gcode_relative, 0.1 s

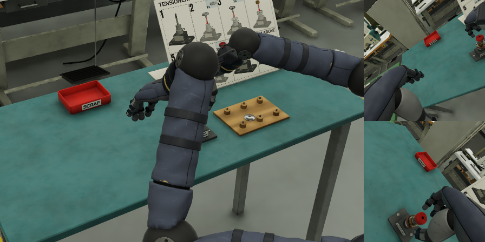R 700 1 114, 0 0 -100, 97 24 0, 25, tips 15 19 124, 15 74 125, 6 44 74, -10 41 66, -21 39 60. L 562 240 228, 0 0 -100, -100 0 0, 96, tips 15 12 123, 21 -106 124, 4 -106 125, -13 -107 122, -28 -104 102. Base. Camera -95 804 852, 60 -56 -58, -67 -74 3

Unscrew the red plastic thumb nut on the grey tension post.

T1 G91 G1 X0.0 Y0.0 Z0.0 A0.0 B0.0 C0.0 S24.7
